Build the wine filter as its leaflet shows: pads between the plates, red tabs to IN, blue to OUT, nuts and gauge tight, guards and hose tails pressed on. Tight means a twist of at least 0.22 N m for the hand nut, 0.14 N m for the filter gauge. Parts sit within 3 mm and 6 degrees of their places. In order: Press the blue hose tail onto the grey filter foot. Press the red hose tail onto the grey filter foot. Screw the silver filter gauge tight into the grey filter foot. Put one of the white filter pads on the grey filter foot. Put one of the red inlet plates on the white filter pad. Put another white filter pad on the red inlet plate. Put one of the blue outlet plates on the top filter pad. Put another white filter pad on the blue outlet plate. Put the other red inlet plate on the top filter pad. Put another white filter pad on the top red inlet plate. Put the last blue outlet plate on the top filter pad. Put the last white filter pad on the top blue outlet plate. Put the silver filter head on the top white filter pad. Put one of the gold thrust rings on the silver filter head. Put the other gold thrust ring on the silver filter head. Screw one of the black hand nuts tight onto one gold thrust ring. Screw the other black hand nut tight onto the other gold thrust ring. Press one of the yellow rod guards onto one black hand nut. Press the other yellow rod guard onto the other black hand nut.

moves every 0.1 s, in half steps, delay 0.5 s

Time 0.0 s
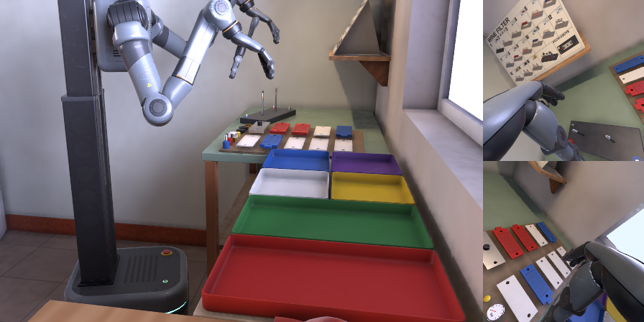C516 R504541632501600499599499514096t517487622i529606624m506607625r482607621e435564607 L520517749500600500401500487096t517513622i529394623m506393625r482393621e441533782

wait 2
Lr501511501
Lr504542495
Lr505562468
Lr503550450
Lr501522458
hold
Lr500501493
Lr500499495
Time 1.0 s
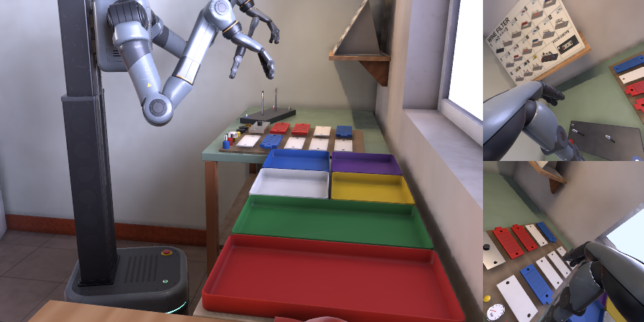C516 R505541632501600499599499514096t517487622i529606624m506607625r482607621e435564607 L520517749500600500401499487096t517513622i529394623m506393625r486439612e441533782

L496506487e497498506
L489514469500502500500e491494511
L484526443500506500500e488486520
L484534422500512500500e489474527
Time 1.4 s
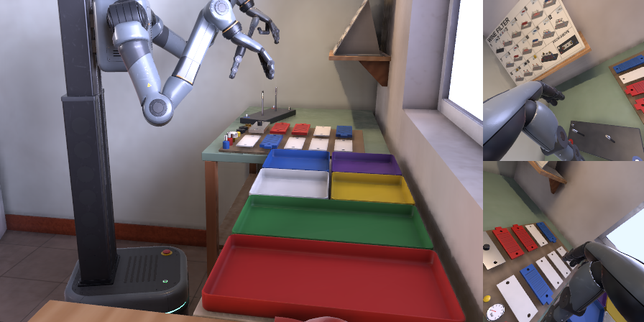C516 R505541632501600499599499514096t517487622i529606624m506607625r482607621e435564607 L520517749500600500401499487096t517513622i529394623m506393625r487461570e441533782

L480540409500520500500e498480516
L477542403500524500500t500499500m500501500e506502494
L476542399499528501500t500495501i500504501m500505500
L474540400499530501500t500493502i499505501
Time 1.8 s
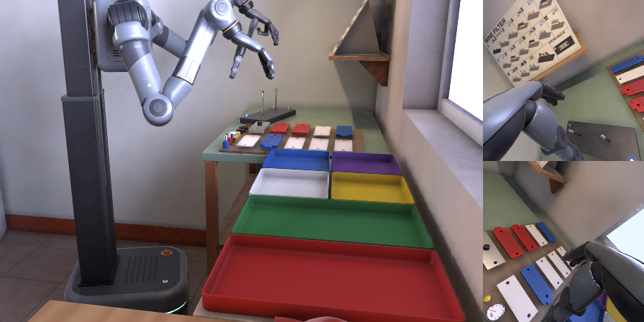C516 R505541632501600499599499514096t517487622i529606624m506607625r482607621e435564607 L518520742500600500401500489096t517513622i529394623m506393625r487460567e440531785

L475540402500532500500t500493502i499507501m500509500
L475542402500530500500t500495501i499506500m500505500
L478542402497528500500t500491500i499510500m500509500
L478544402497528500500t500492500i499511500m500512500
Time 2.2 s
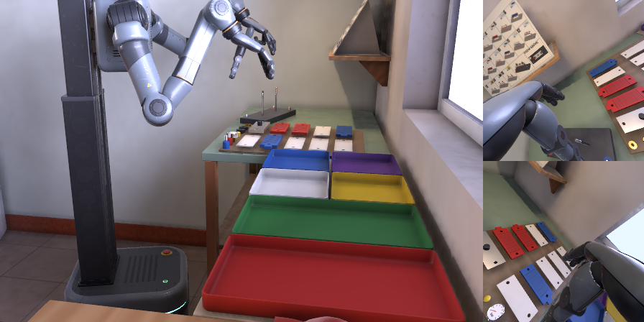C516 R505541632501600499599499514096t517487622i529606624m506607625r482607621e435564607 L513529722499600500400499505096t517512622i529395624m506395625r487460567e441530784

L478542402499528501500i499512500m500512500
L475542402500526500500t500494499i499511500m500512500
L473542402499526499500t500491500i499511500m500512500
L471542403497526500500t500490500i499510500m500511500
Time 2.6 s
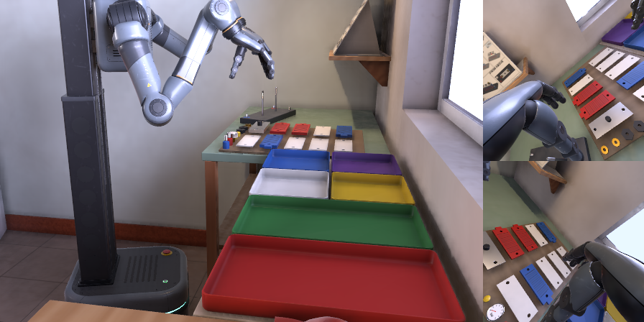C516 R505541632501600499599499514096t517487622i529606624m506607625r482607621e435564607 L508538700499600501404499527082t517503625i528406625m506404625r487460567e445535777

L471544406499528501500t500490500i500505500m500505500
L475544407500528500500t500491500i499506500m500505500
L474544406499528499500t500490500i500504500m500504500
L473542405497530500500t500493499i499506499m500506499r500500499
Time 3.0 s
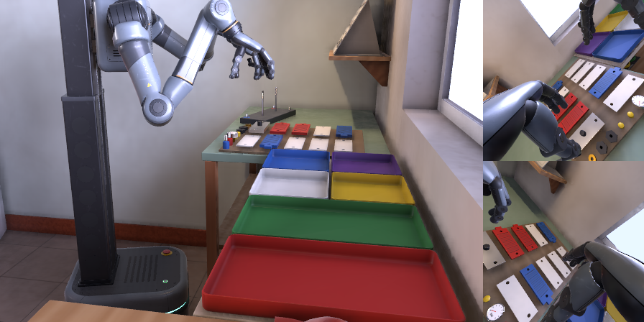C516 R505541632501600499599499514096t517487622i529606624m506607625r482607621e435564607 L502547679499600501411499546056t517493624i527421625m506420625r487460567e449538768

L471542403497530500500t500499500i500501500m500501500r500501500
L471544406499530499500t500496499i500502500m500502500r500501500
L472550410499528499500t500499500i500498500m500499500r500500501
L474552412499526499500m500499500e508500445
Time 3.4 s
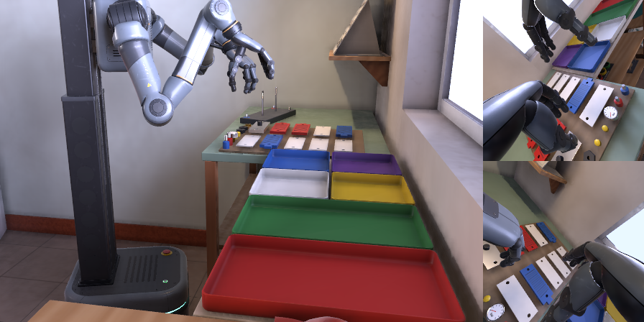C516 R505541632501600499599499514096t517487622i529606624m506607625r482607621e435564607 L496557658499600501423498564036t517481624i526429625m506428625r487460567e453540757

L476554423497522500500
L480552439497516500500
L487546457497510500500
L492538472
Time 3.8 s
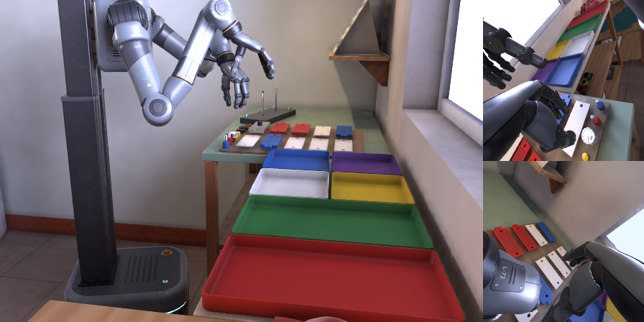C516 R505541632501600499599499514096t517487622i529606624m506607625r482607621e435564607 L490567638499600501439499579029t517476623i526431625m506431624r487460567e456541744

L498524486500502500500
L499510496
hold
hold
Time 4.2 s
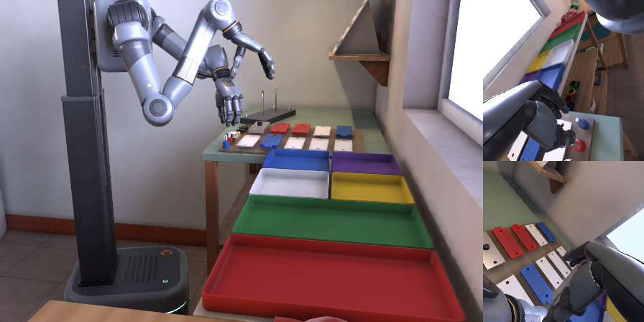C516 R505541632501600499599499514096t517487622i529606624m506607625r482607621e435564607 L485578624499600501450499586031t517477624i526429624m506429624r487460567e456542734

L500510500
L500520500
L500524500
L499524499497500500500
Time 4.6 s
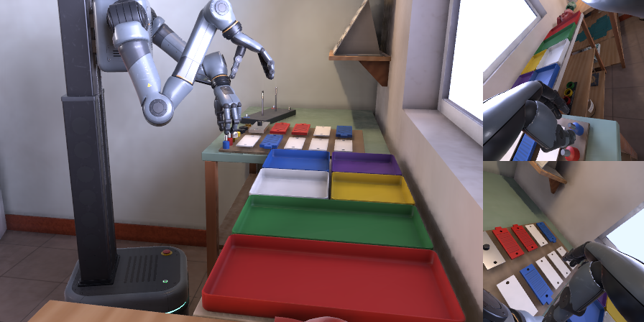C516 R505541632501600499599499514096t517487622i529606624m506607625r482607621e435564607 L485581622499600501450499587031t517477624i526429624m506429624r487460567e455543732

L499524499
L501526501
L500524500
L499520499t500497500i500502500m500502500
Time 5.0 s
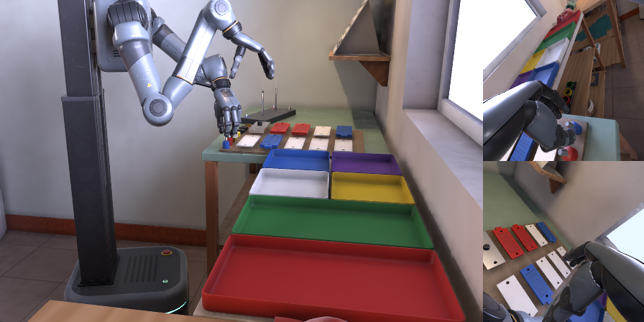C516 R505541632501600499599499514096t517487622i529606624m506607625r482607621e435564607 L485584622499600501450499587031t517477624i526429624m506429624r487460567e454544732

L500512500t500495500i500504500m500505500
Li500504500
L501502501t500496500i500504500m500505500
Lt500497500i500504500m500505500
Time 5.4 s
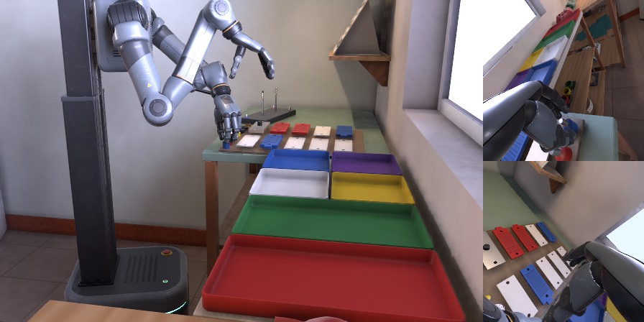C516 R505541632501600499599499514096t517487622i529606624m506607625r482607621e435564607 L485589622499600500450500587031t517477624i526429624m506429624r487460567e453545732

Lt500496500i500504500m500505500
L499496499t500496500i500504500m500505500
L499484499t499501500i500504500m500499500
L500472500i500505500
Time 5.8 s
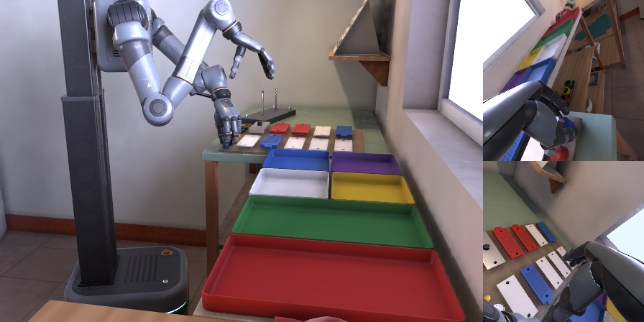C516 R505541632501600499599499514096t517487622i529606624m506607625r482607621e435564607 L485591622499600499450500587021t517472624i525434624m506435624r487460567e452546732

L503466500t500493498i500502499m500504498r500500499
L501468499t502482495i500505498m500509497r500500497
L499480499t502482495
Lt502482495i499507498m500509497r500500497
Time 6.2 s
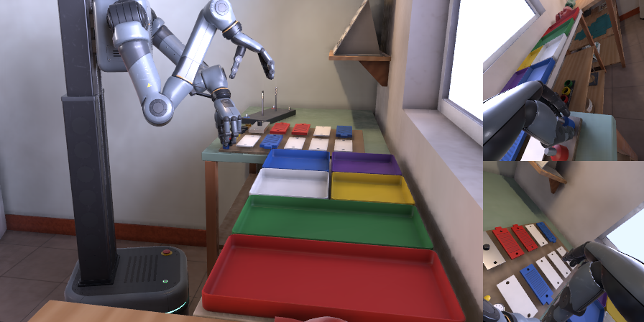C516 R505541632501600499599499514096t517487622i529606624m506607625r482607621e435564607 L485590622499600499450500587017t517471624i525438625m506438625r487460567e452546732

Lt502482494i499508497m500510496r500500497
Lr500500497
L501496501t502482494r500500497
L503482511r500500497
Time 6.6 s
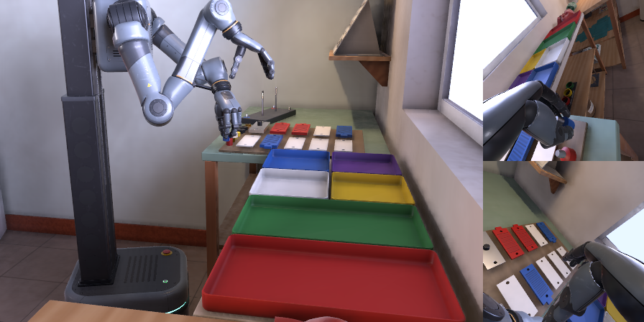C516 R505541632501600499599499514096t517487622i529606624m506607625r482607621e435564607 L485584621499600499450500587014t517469623i525439624m506438625r487460565e454544732

L504466527
L507452548r500499497
L511448570e511482561
L513456589t503480493i499509497m500512495
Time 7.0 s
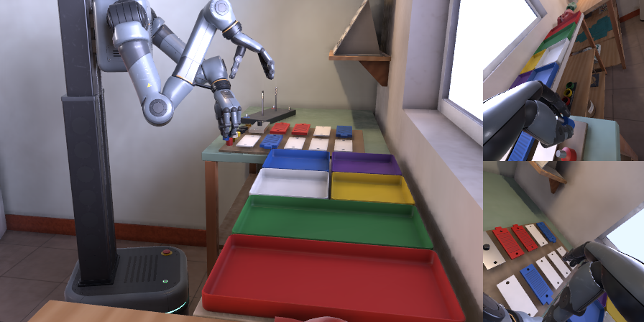C516 R505541632501600499599499514096t517487622i529606624m506607625r482607621e435564607 L485584622499600500450500587013t517468623i525439624m506438625r487460561e454544732

L513470601t503477491i499511496m500513494r500499499
L514486605503500500500t503475491i499512496m500513494
L516498606m500513494r500499499
L516506606
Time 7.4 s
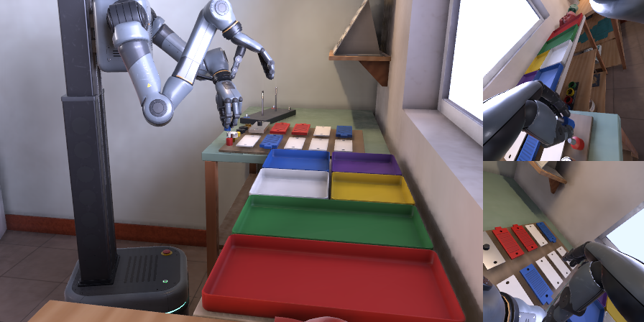C516 R505541632501600499599499514096t517487622i529606624m506607625r482607621e435564607 L486575631500600499450501587013t517468623i525439624m506438625r487459557e456542741

L514508605
L516508604500500500500
L516510604
L516510604
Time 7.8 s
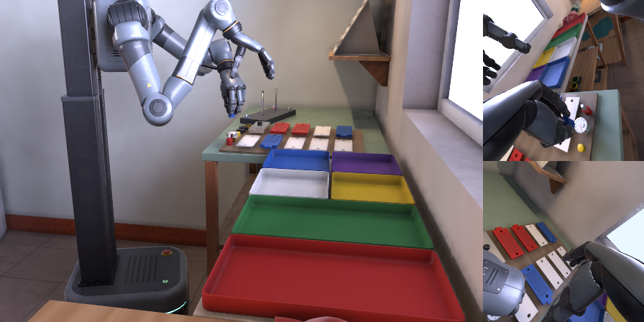C516 R505541632501600499599499514096t517487622i529606624m506607625r482607621e435564607 L490571653501600500450500587013t517468623i525439624m506439625r486458556e452540761

L519510604
L519510604501500499500
L519512604
L516510604
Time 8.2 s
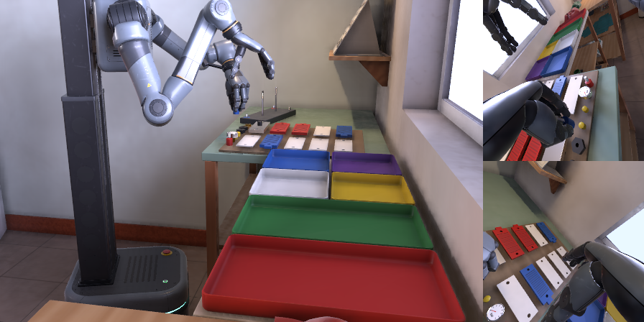C516 R505541632501600499599499514096t517487622i529606624m506607625r482607621e435564607 L493572676501600499450501587013t517468623i525439624m506439625r486458556e442537779

L517510605
L516512604e461448540
L517512599e467452532
L516512587
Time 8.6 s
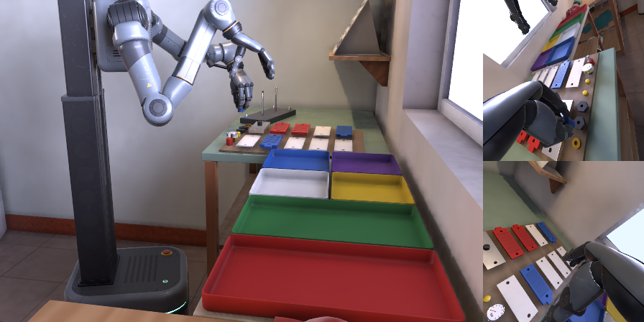C516 R505541632501600499599499514096t517487622i529606624m506607625r482607621e435564607 L497575698502600500450501587013t517468623i525439624m506439625r486458556e431529792

L512514571
L506516550
L502514531
L500514514503500500500
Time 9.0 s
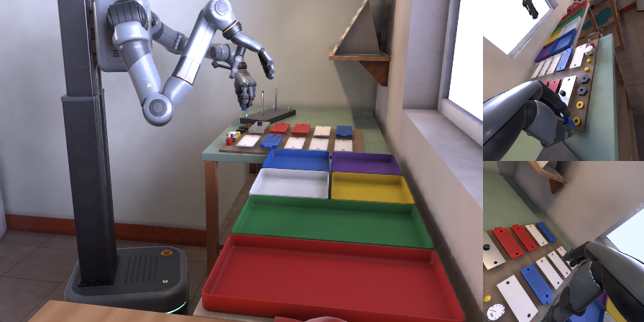C516 R505541632501600499599499514096t517487622i529606624m506607625r482607621e435564607 L500577720502600500450501587013t517468623i525439624m506439625r486458556e422519801

L500512503
L499508499
L500502500
hold
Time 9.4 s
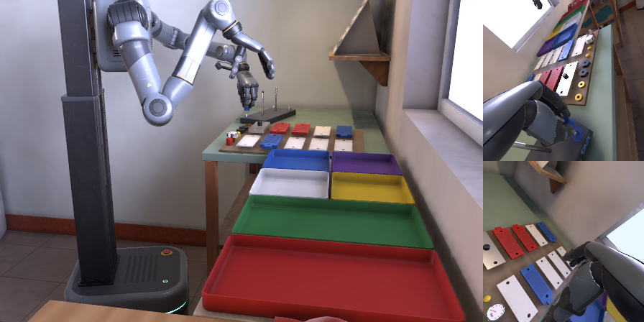C516 R505541632501600499599499514096t517487622i529606624m506607625r482607621e435564607 L502580732501600500450501587013t517468623i525439624m506439625r486458556e418516803

L500500500
hold
hold
L501502501497500497500
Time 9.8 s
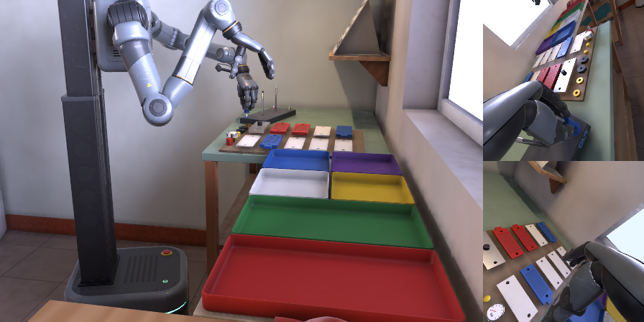C516 R505541632501600499599499514096t517487622i529606624m506607625r482607621e435564607 L502582733501600501450500587013t517468623i525439624m506439625r486458556e418517803

L500504503
L500508503
L500510500
L499512499
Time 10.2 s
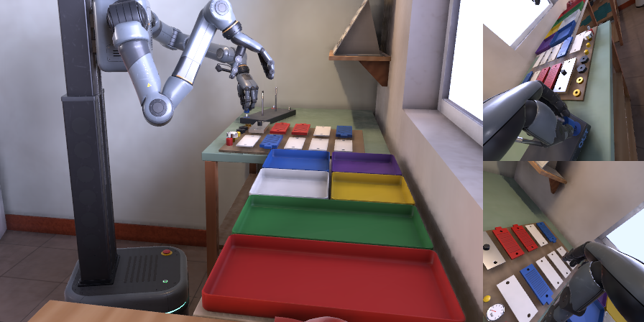C516 R505541632501600499599499514096t517487622i529606624m506607625r482607621e435564607 L502582733502600501450500587013t517468623i525439624m506439625r486458556e418517803

L497512500
L500514500
L501514501499500499500t503476491m500514493
L500512500
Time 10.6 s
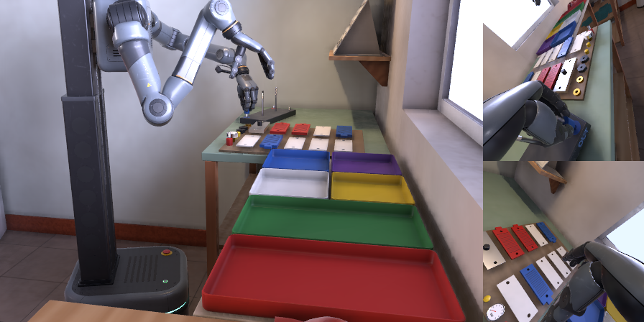C516 R505541632501600499599499514096t517487622i529606624m506607625r482607621e435564607 L502584733503600500450502587013t517468623i525439624m506439625r486458556e417517803

L500510500
L500512500
L500514500
L500514500
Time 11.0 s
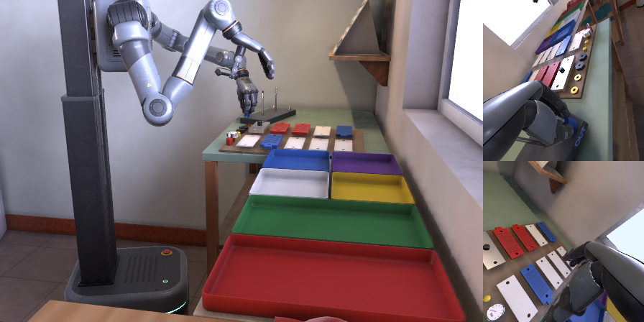C516 R505541632501600499599499514096t517487622i529606624m506607625r482607621e435564607 L502587733503600499450502587012t518468623i525439624m506439624r486458556e417519802

hold
hold
L500506500t501482494i499508498m500510496
L500500500t500486496i500506498m500508497
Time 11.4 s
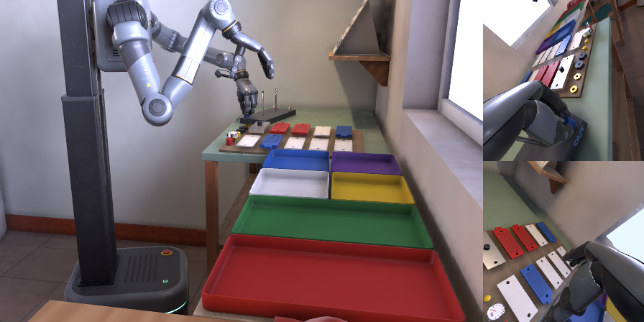C516 R504541632501600499599499514096t517487622i529606624m506607625r482607621e435564607 L502587733504600499450503587012t518468623i525439624m506439624r486458556e417519802

L500498500t500489497i500505498m500507497
L500496500t500492498i500504499
L501494499t500493498i500503499m500506498
L501492499t500494498i500503499m500505498
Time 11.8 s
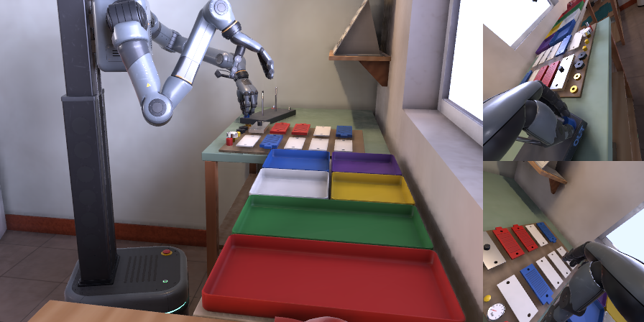C516 R504541632501600499599499514096t517487622i529606624m506607625r482607621e435564607 L502587733504600499450502587013t518468623i525439624m506439624r486458556e417519802

Lt500494498i500502499r500500501
Lt500495499m500504498r500500502
hold
Lt499495499i500502500r500501502
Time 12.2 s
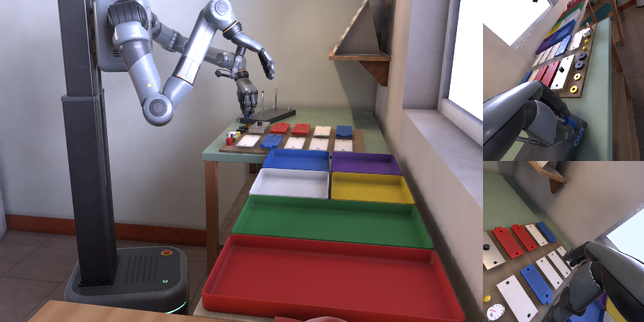C516 R505541632501600499599499514096t517487622i529606624m506607625r482607621e435564607 L502587733503600499450502587014t518469624i525438624m506439625r486458556e417519802

Lt499496499i500501500m500502499
Lt500499500m500501500r500500499
L500494500t500501500i500500499m500499500
Lt500501500i500499500m500499500
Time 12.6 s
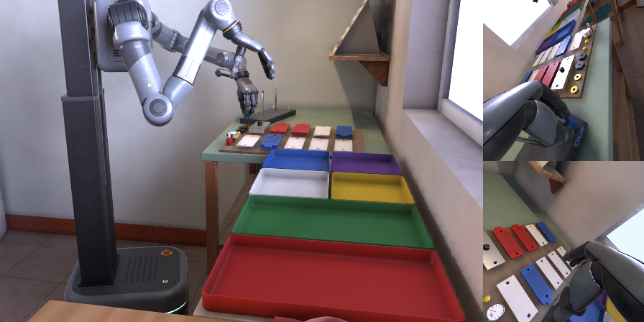C516 R505541632501600499599499514096t517487622i529606624m506607625r482607621e435564607 L502586733503600499450502587015t518470624i525438624m506439625r487458558e417519802

L497496500t500501500i500498500m500498500
L497486500t500502500i500497500m500497500
L497472500t500505500i501494500m500493500r500500502
L499458499t500507499i501492500m500491499r500501505
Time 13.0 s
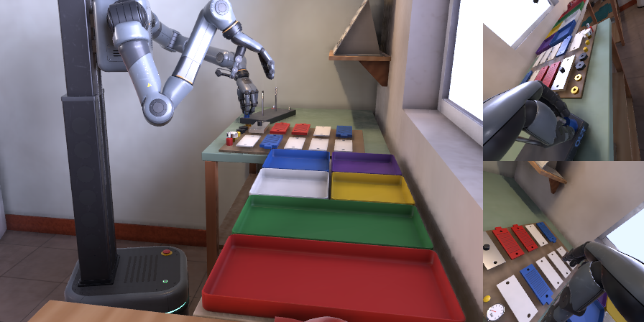C516 R505541632501600499599499514096t517487622i529606624m506607625r482607621e435564607 L502586733503600499450502587017t517471624i525438624m506438625r487458558e417519802

L499454493r500502506
L500462486m500496500r500501505
L502476476r500501504
L505488465r500500503
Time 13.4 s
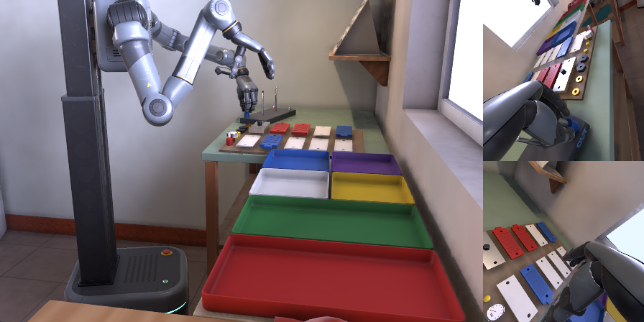C516 R505541632501600499599499514096t517487622i529606624m506607625r482607621e435564607 L502582733504600499450503587023t517474624i525434624m506434625r487458558e417517803

L505496456
L504500460
L504500469
L500500483
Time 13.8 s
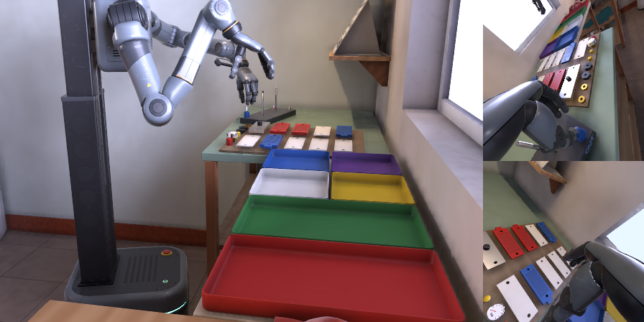C516 R504541632501600499599499514096t517487622i529606624m506607625r482607621e435564607 L502574730503600499450502587035t517479623i526428624m506427624r487460565e418515803

hold
hold
hold
B500500497
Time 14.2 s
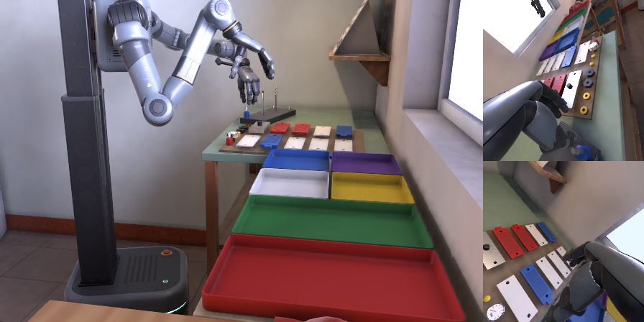C516 R505541632501600499599499514096t517487622i529606624m506607625r482607621e435564607 L503574722503600499450502587035t517479623i526428624m506427625r487460566e422518801

B501500488
B501500474
R500500497 L502500496 B501500459
B502500447
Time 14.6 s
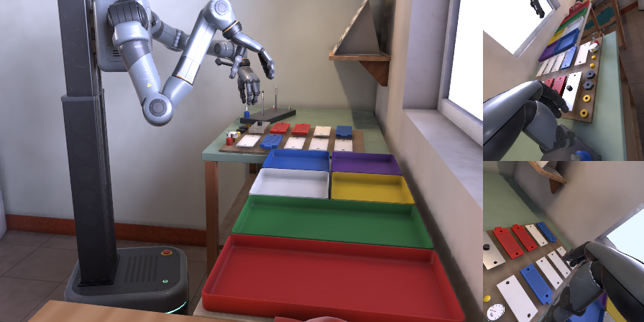C516 R505541632501600499599499514096t517487622i529606624m506607625r482607621e435564607 L503574721503600499450502587035t517479623i526428624m506427625r487460566e423519801

R499500496 B503500438
B503500431
R499500499 B503500426
B503500423
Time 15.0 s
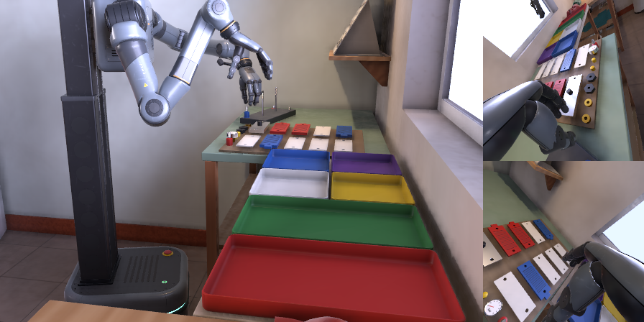C516 R501541622501600499600499505096t517487622i529606623m506607625r482607621e431564604 L507574711503600499458503591035t517479623i526428624m506427625r487460566e431519798

B503500424
B503500426
B503500431
L500500500 B503500439
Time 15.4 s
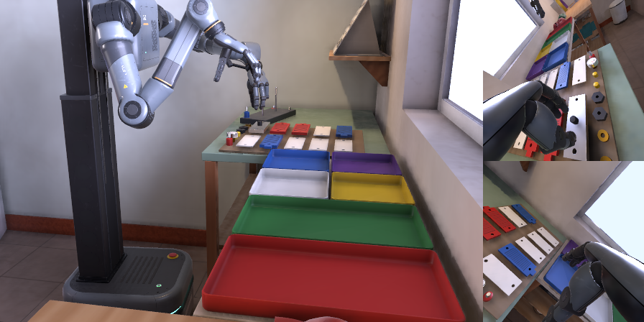C516 R490541602501600498599499487096t517487622i529606623m506607625r482607621e416564596 L512574688503600498475502597035t517479623i526428624m506427625r487460566e455519786

B502500449
R501500501 B502500461
L500498503 B501500474
B501500487
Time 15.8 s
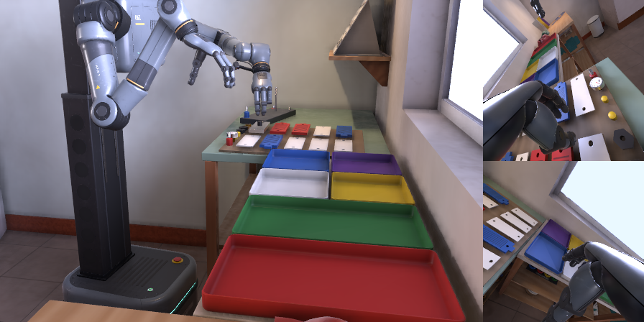C516 R472541581501600498594499466096t517487622i529606623m506607625r482607621e399564592 L512574660502600498497502600035t517479623i526428624m506427625r487460566e479519768

R503498503 L501500504
hold
R501500501
hold
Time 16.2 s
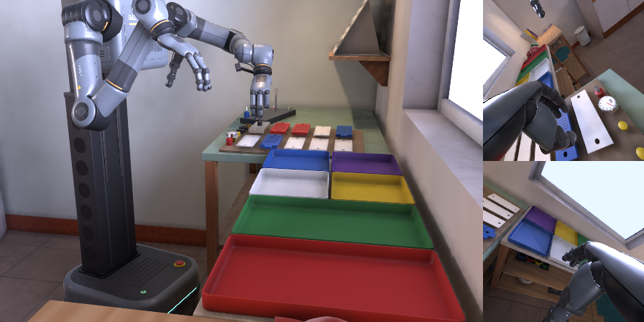C516 R459541571500600498589499454096t517487622i529606624m506607625r482607621e388564591 L510574644502600498510502600035t517479623i526428624m506427625r487460566e490519756

hold
L490502493500490500500
L481506485501480501500
L478508482501474501500
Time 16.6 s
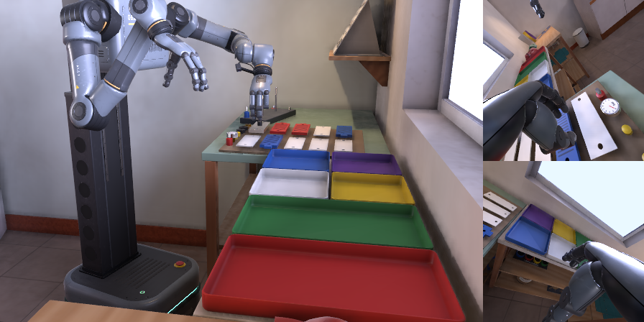C516 R460541571500600498589499454096t517487622i529606623m506607625r482607621e388564591 L510574644502600497510502599035t517479623i526428624m506427625r487460566e490519756

L483506483501468501500
L485504484501464501500
L488504484501464501500
L489504483501464501500
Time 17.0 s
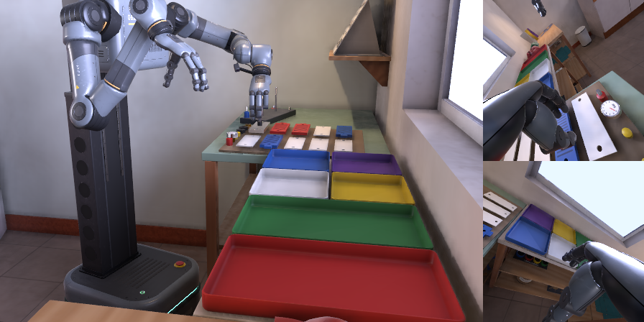C516 R460541571500600498589499454096t517487622i529606623m506607625r482607621e388564591 L508574643502600498502502600035t517479623i526428624m506427625r487460566e490520755

L492504483501464501500
L492504483501464501500
L490504484501464499500
L490502484501464499500
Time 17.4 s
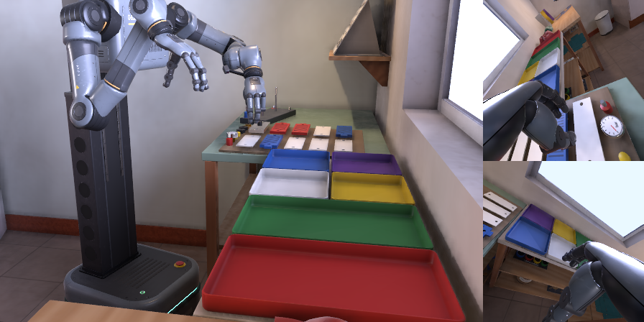C516 R460541571500600498589499454096t517487622i529606623m506607625r482607621e388564591 L505576639501600500477500597035t517479623i526428624m506427625r487460566e488528753

L489502486500464500500
L488502487500464500500
L486502488500464500500t500498500i500502500m500502500
L483500491500464500500t500497500i500501500
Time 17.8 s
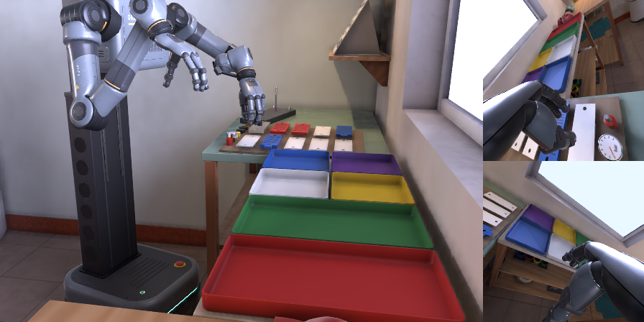C516 R460541571500600498589499454096t517487622i529606623m506607625r482607621e388564591 L504576635500600501452499588035t517479623i526428624m506427625r487460566e486536748

L480500494501464499500t500499500
L477500497501464499500t500498500m500501500
L477500499500464500500t500497500i500501500m500502500r500500498e489522469
L476500501500466500500t499500500i500500501m500501500r500500501
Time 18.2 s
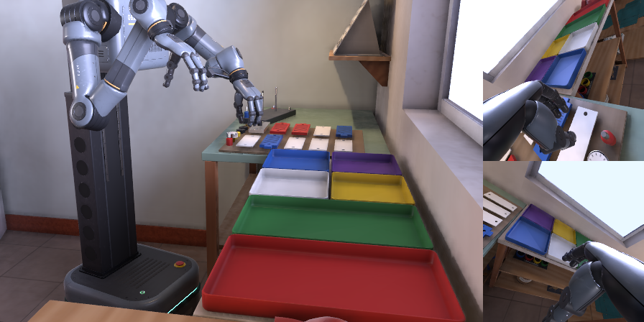C516 R460541571500600498589499454096t517487622i529606623m506607625r482607621e388564591 L501577632499600500430499571035t517479623i526428624m506428625r487460566e484543741

L474500502500466500500m500499500r500500501
L470504504500466500500m500499500
L469508502499466499500
L472514499500474500500i500501499
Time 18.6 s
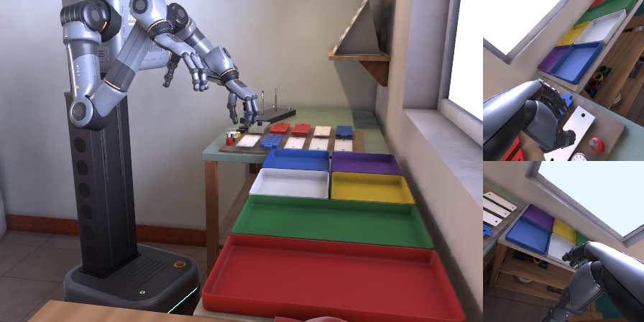C516 R460541571500600498589499454096t517487622i529606623m506607625r482607621e388564591 L497577631499600500413499550030t517476623i526429624m506430625r487460566e481549734

L477516499500482500500
L489512500
L497504500
L500500500
